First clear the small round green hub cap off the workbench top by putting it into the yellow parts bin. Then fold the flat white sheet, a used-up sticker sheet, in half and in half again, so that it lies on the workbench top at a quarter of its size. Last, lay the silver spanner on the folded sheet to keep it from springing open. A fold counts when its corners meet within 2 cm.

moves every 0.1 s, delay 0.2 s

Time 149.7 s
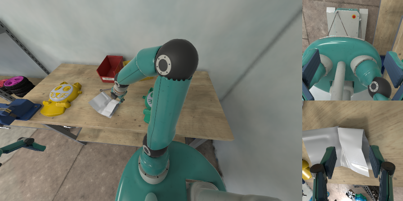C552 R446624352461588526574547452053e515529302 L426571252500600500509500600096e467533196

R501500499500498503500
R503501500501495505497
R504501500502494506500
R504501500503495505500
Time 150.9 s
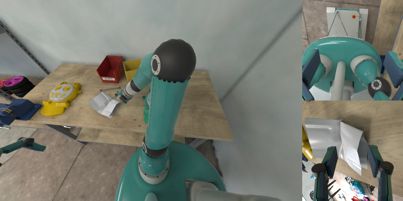C552 R450626352438575521570566471047e513528300 L426571252500600500509500600096e467533196

R505503500505488512500
R502505501504491510500
R498507501503494506500
R493508501501496503500
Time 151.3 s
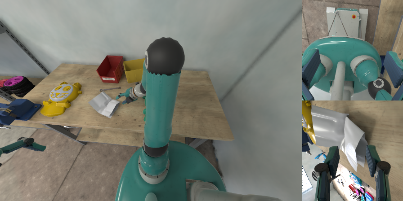C552 R452628352423562514561578488044e509530306 L426571252500600500509500600096e467532196

R490509501
R488509501
R488509502
R490508502
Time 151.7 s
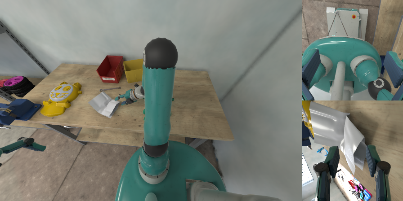C552 R449632353420559511558581492044e507533315 L426571252500600500509500600096e467532196

R493506501
R496503500
hold
hold
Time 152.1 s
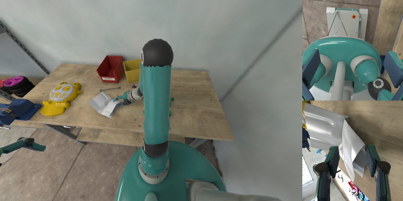C552 R444636353420559511558581492044e505536320 L426571252500600500509500600096e467532196

hold
R501497500500500500466
R500496500500500500460
R500497501500500500460
R500498501500500500460
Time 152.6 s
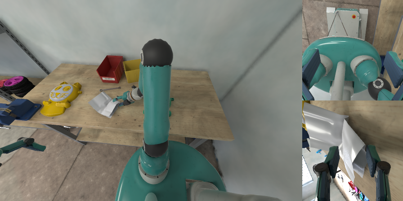C552 R444636353420559511558581491044e505536320 L426571252500600500509500600096e467532196

R501498500500500500464
hold
hold
R500499500
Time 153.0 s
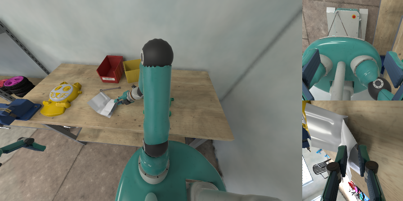C552 R444635353420559511558581492011e505536319 L426571252500600500509500600096e467533196

hold
R500498500
R498492500500498497500
R496484500500496493500
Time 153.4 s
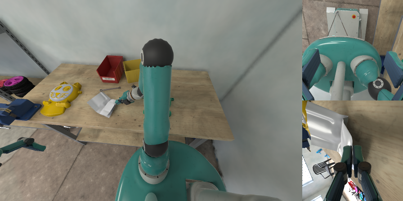C552 R444635353420559511558581492001e505536319 L426571252500600500509500600096e467532196

R495476500499494489500
R495470500499493486500
R494468501499493485500
R492469501499493485500
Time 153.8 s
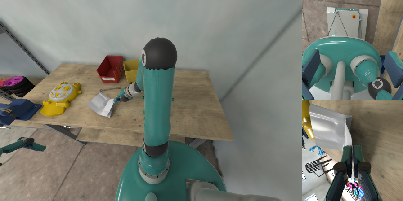C552 R443629353426566506566575495001e507532312 L426571252500600500509500600096e467533196

R492475501500492484500
R495482500502492483500
R496487500504491484500
R496489500504491484500
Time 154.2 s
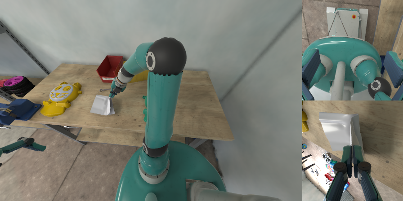C552 R439616354442582499582558503001e510530306 L426571252500600500509500600096e467532196

R496489500504491484500
R495488500504490484500
R494488500504490483500
R494489500504491483500
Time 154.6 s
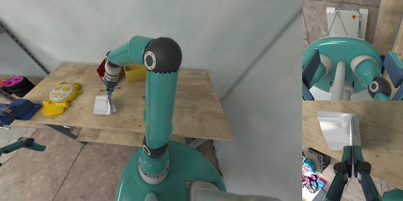C552 R437611354464593498592536518001e508531310 L426571252500600500509500600096e467532196

R494490499504491484500
R494491499504490484500
R494492499504490484500
R493494499504491484500
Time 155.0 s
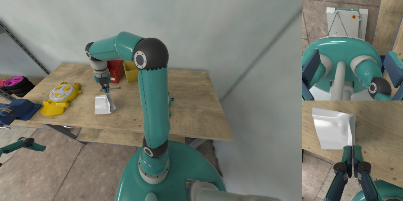C552 R434606354492600501594507535001e497534315 L426571252500600500509500600096e467532196

R492495499506491485500
R493496499508490486500
R493497499509490486500
R492498499510491487500
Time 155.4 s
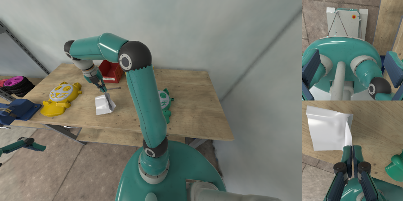C552 R431604353512599508588486546001e489536317 L426571252500600500509500600096e467532196

R491499500511491488500
R491501499511491487500
R491502499511491487500
R491503499511490488500
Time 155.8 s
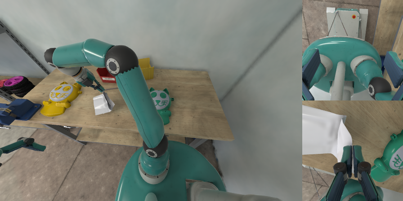C552 R428603353529592525575462553001e479539317 L426571252500600500509500600096e467532196

R492503499511490488500
R492503499512491488500
R493504498512491488500
R493505499511490487500
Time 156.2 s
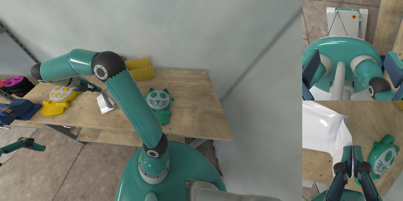C552 R424604353540580545558440555001e470542315 L426571252500600500509500600096e467532196

R494505499511491488500
R494505498512491489500
R495506498514491490500
R496508498515492491500
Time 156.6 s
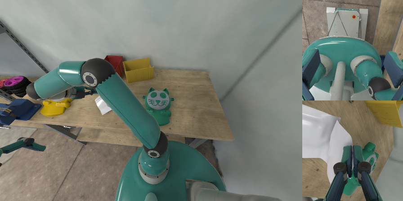C552 R420607352546562563538422549001e461546312 L426571252500600500509500600096e467532196

R497509498515492492500
R499509498515492492500
R501509498516492492500
R501509498516492492500
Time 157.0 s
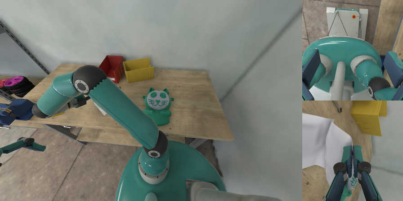C552 R418611351544540581520408535001e455550309 L426571252500600500509500600096e467532196

R500508498514493493500
R500506498510495495500
R501503499506497497500
R501500500503499498500
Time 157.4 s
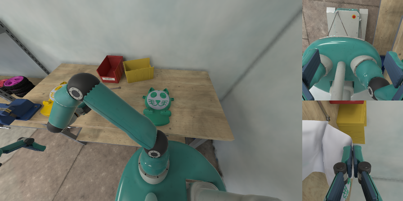C552 R418615350536513592505401512001e447557308 L426571252500600500509500600096e467532196

R501499500
hold
hold
R500503501498501501500
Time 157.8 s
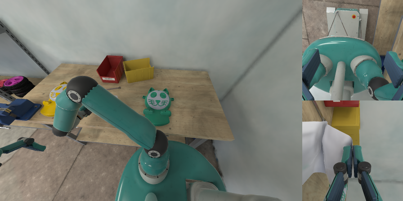C552 R418616350534509593503400508001e446558308 L426571252500600500509500600096e467532196

R498507503496502502500
R497512505494503503500
R496516505492504503500
R496517505491504503500
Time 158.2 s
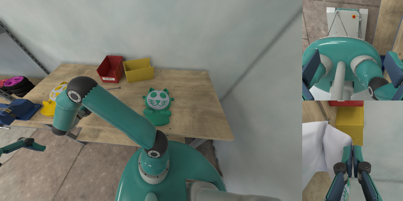C552 R417618351536513592505401512001e445559308 L426571252500600500509500600096e467532196

R496517505491505504500
R496518505490505505500
R496518504490505505500
R496518503490505505500
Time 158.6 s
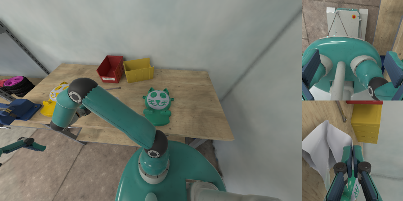C552 R415628354542530586513405527001e444562311 L426571252500600500509500600096e467532196

R496517503490505506500
R497514503492504505500
R498509502494503503500
R499504500
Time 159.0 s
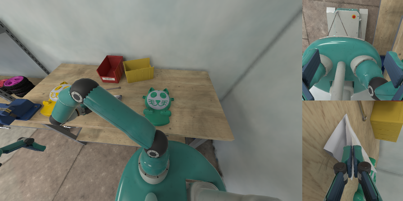C552 R413636355545544577522410538001e443565313 L426571252500600500509500600096e467532196

hold
R501499500500500501500
hold
hold
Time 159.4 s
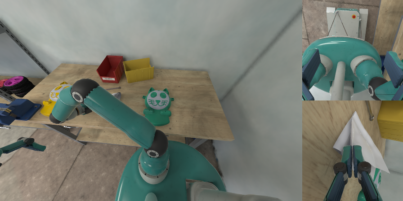C552 R413637355546547575524412540001e443565313 L426571252500600500509500600096e467532196

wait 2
R500498500500500500510
R500499500500500500508
hold
R501499500
hold
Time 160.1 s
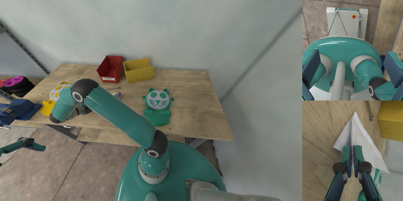C552 R413637355546547575524412540006e443565313 L426571252500600500509500600096e467532196

hold
R501498500498499501506
R502497501495498502500
R503496503492496504516
R505495504488494507500
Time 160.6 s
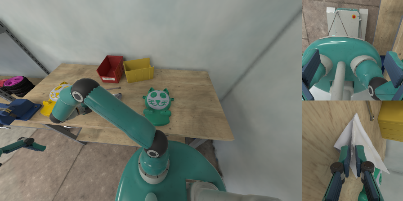C552 R413637355545548575525412541009e444564313 L426571252500600500509500600096e467532196

R506495505486493508509
R507494506485492507500
R507495507485491506511
R508495508485491505500
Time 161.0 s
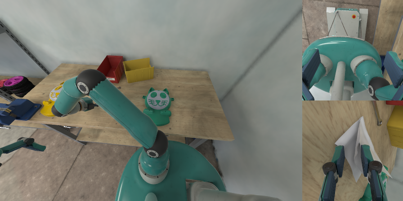C552 R415635357533566568528424559033e456553317 L426571252500600500509500600096e467533196

R509494508485491505510
R510494508485490505500
R510495508485490505510
R511495508486491504500
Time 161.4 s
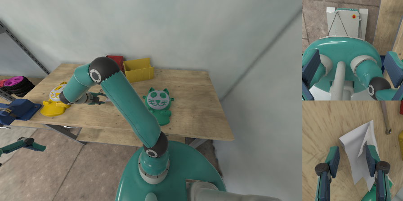C552 R418634360520580557524440576047e466547319 L426571252500600500509500600096e467533196

R513495508486491503506
R515495509486490502500
R517495509486490501504
R519496509486490501500
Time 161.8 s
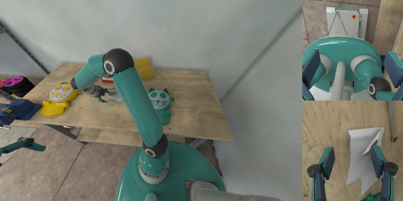C552 R423632364508591540515459590060e478542322 L426571252500600500509500600096e467533196

R519497509486490501503
R519497509486490500500
R517496508488491500500
R513497506490492500500
